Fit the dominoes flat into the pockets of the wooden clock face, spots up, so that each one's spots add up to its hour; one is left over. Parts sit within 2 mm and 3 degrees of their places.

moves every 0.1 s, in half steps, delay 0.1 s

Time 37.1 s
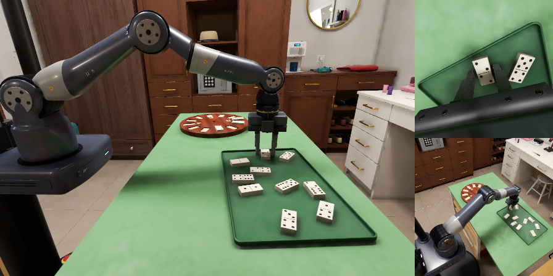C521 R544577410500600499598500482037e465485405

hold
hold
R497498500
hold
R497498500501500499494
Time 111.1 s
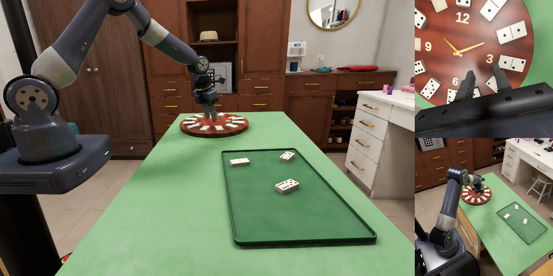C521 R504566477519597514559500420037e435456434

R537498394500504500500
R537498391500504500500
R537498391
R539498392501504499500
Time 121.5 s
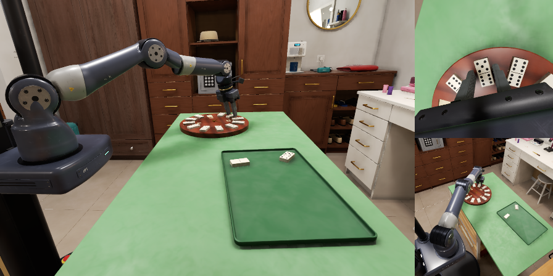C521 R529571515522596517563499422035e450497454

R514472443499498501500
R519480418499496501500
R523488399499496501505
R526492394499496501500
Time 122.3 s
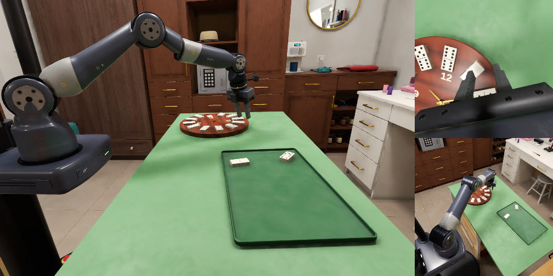C521 R539566478519597516567499426037e455481436

R526496388499496501500
R526498391499496501500
R528498390499496501500
R528498390497496503500
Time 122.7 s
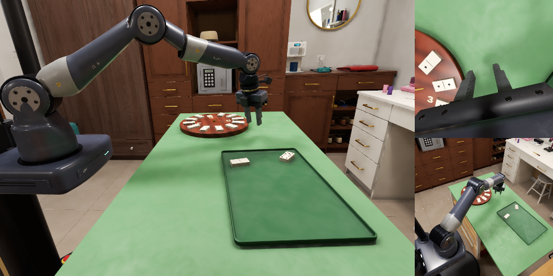C521 R545566455517597515569499428037e458479424

R528496390497496503500
R528498392499496501500
R528500390499494501500
R526504388
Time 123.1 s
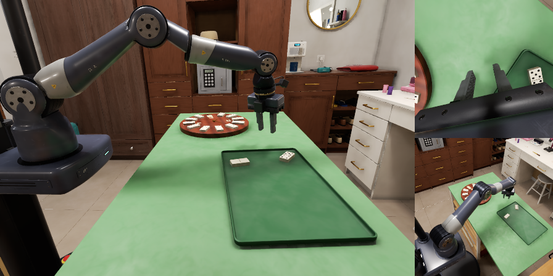C521 R552566431514598514572500430037e462481413

R526510394496496501500
R525516404496496501500
R519518424
R512512445500498500500
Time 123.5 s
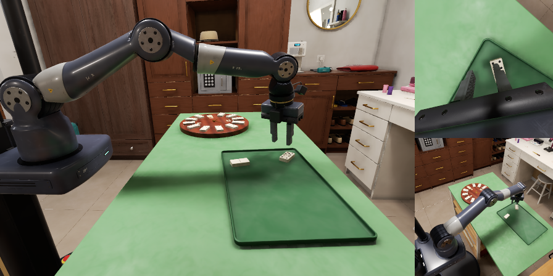C521 R558569409512598513574499433037e467490402

R505504469
R501500487
hold
hold
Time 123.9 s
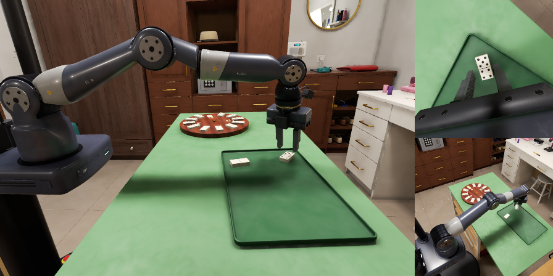C521 R559570404512598513575500433037e469495398

R499500499
hold
R499506499
R500518500499500501500
R500526503
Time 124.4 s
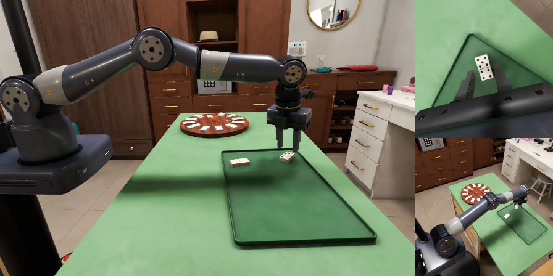C521 R559571404512598513575499433037e469495398

R499524501
R499518499
R499512499
hold
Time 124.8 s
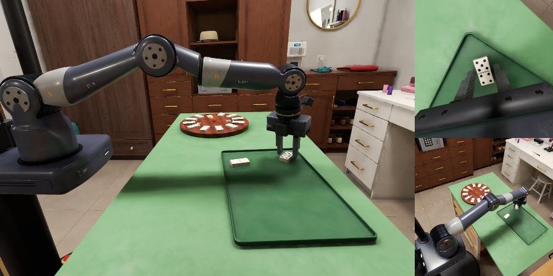C521 R559576404511599512575500433037e470499398

hold
R497498500500500500485
hold
hold
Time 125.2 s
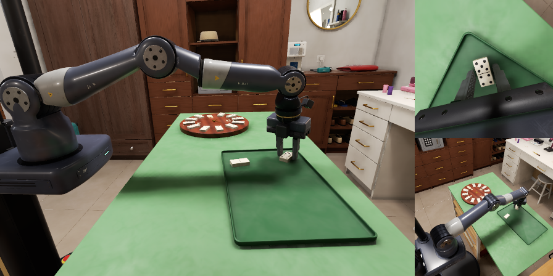C521 R559577404511599512575500433031e470500398

hold
hold
R499498499500500500494
hold
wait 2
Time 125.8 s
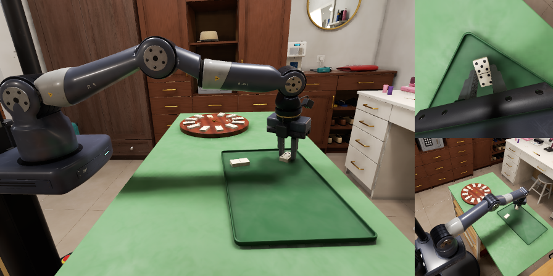C521 R559577404511599512575500433026e470500398

R499484499
R497468503
R489452517500496500500
R479450538500492500500
R468458561499486499500
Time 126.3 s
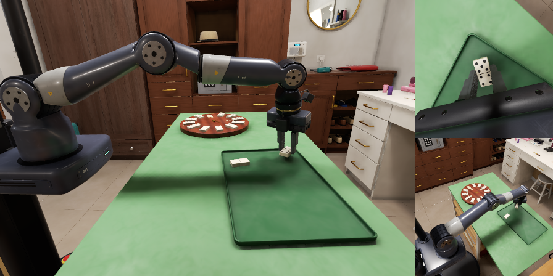C521 R559571405511599512575500434026e469496399

R460472581499482499500
R454484592500480500500
R451492595501480499500
R451496595501480499500
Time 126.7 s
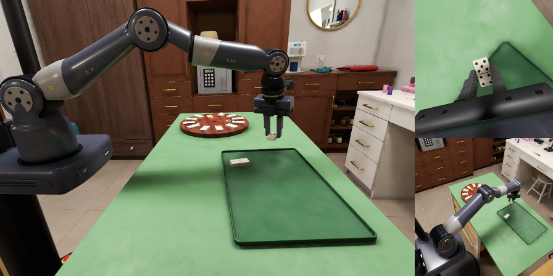C521 R550565424510599513584499445026e462480409

R451496598501480499500
R453498596501480499500
R451498598501480499500
R451498598501480499500
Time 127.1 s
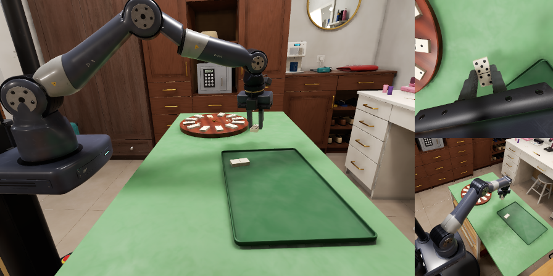C521 R540565446509598515591498459026e457474420

R451498595501480499500
R451498598501478499500
R451498595501480499500
R451498595501480499500
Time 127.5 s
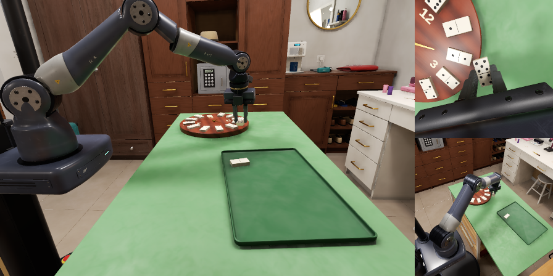C521 R529565467508598517596497473026e452471430

R451498595501480499500
R453498596501480499500
R453498596501480499500
R450498597501478499500
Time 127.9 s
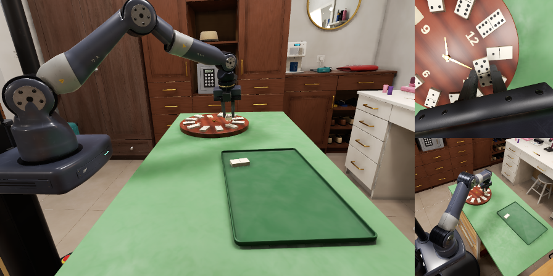C521 R520565486507598518599496486026e449472437

R451498595501478499500
R454500595501480499500
R453506596501480499500
R457512587501482499500
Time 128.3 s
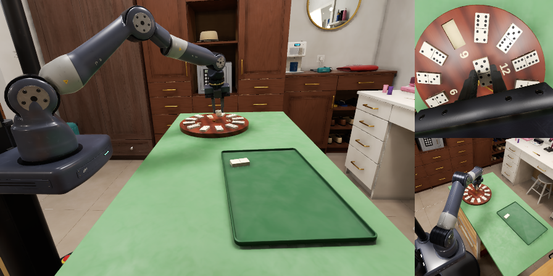C521 R510565507504598519600495502026e444476448

R462514575503484500500
R469512560503488500500
R479508538501492499500
R489502517501496499500
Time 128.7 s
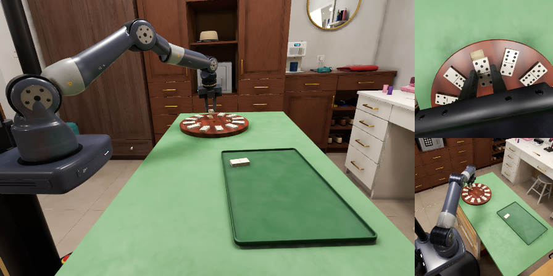C521 R502568524502598521599495514026e442483457

hold
hold
hold
R500504497
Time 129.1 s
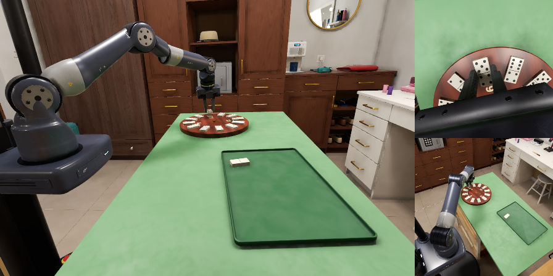C521 R501569526503598521599494516026e441484458

R501512496
R500514497
R497512497
R494506494499500501500
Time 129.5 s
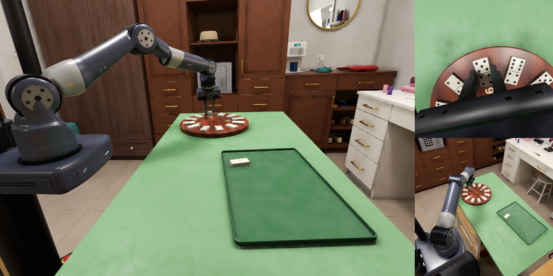C521 R501571526503598521599494516026e442485458

R494502492497500503500
R497502494496500504500
R499504496493500507500
R497504497493500507500
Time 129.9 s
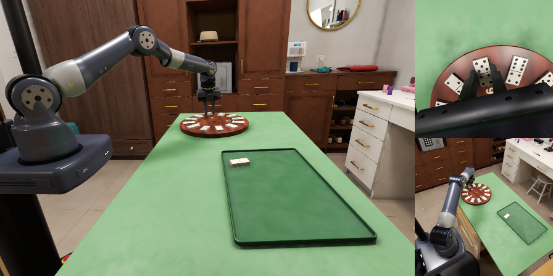C521 R501572526500598519599497516026e442486458

R499504499496500504500
hold
hold
R499498499500500500515
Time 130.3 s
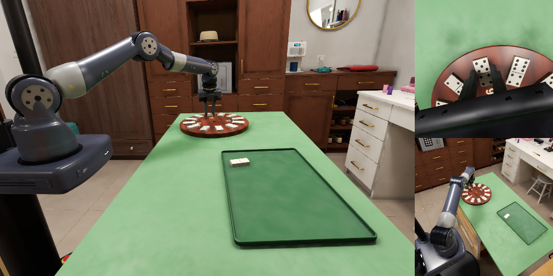C521 R501573526497599516599500516026e443490460

R500498497500500500509
hold
R499498499
R497496500
R497486497
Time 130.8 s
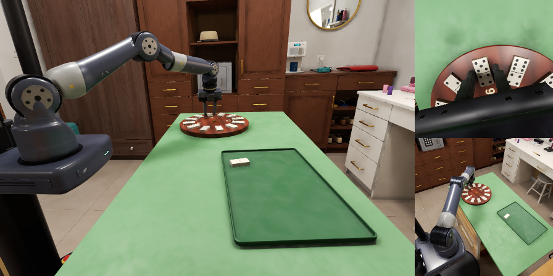C521 R501573526497599516599500516035e444491460

R496474496
R489464489
R480454480
R469432469
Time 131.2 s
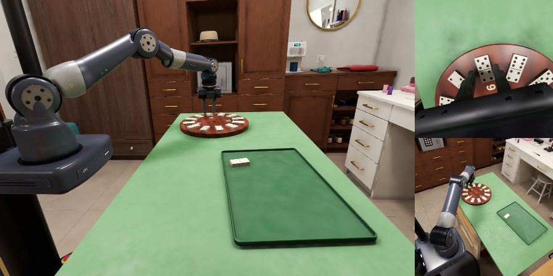C521 R500569525497599516599500516035e442487459

R462416459500500500540
R460410458500500500540
R463420461500500500540
R470436470
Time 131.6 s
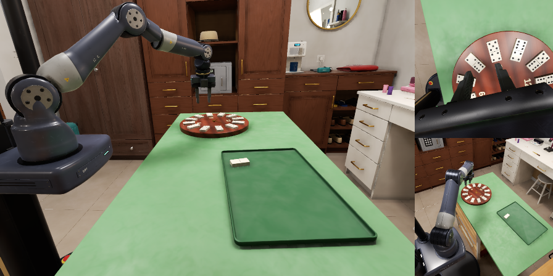C521 R493553517498599517599500516048e436469452

R479458479
R489480489
hold
hold
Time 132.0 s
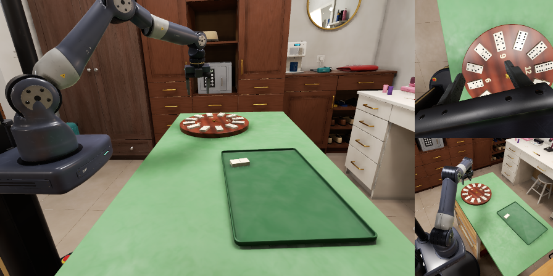C521 R489543513498599517599499516079e431460447

hold
hold
hold
hold
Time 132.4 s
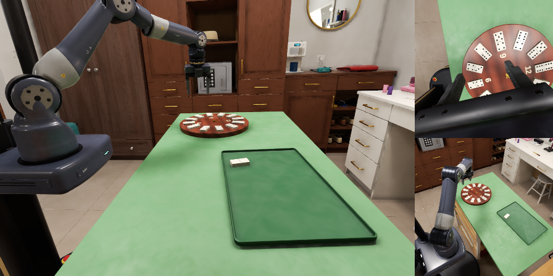C521 R489543513498599517599500516079e431460447

hold
hold
hold
hold
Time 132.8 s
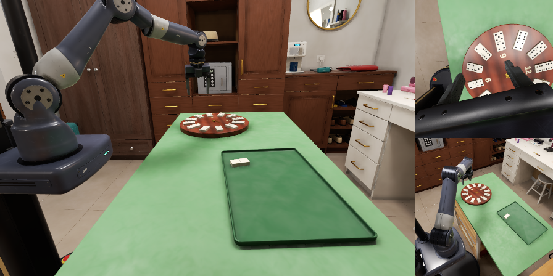C521 R489543513498599517599500516079e431460447

done
